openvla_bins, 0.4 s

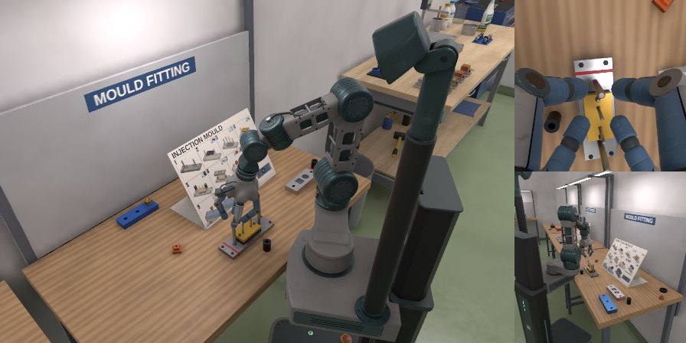R -70 140 1197, -23 80 55, -1 -57 82, 39, tips 0 -30 157, 29 0 157, 0 29 157, -29 0 157. Base. Camera 1819, -1 -81 -59

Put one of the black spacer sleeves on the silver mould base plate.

128 128 128 128 128 128 64 128 128 128 128 128 128 128 128 128 128 128 128 66 133 93
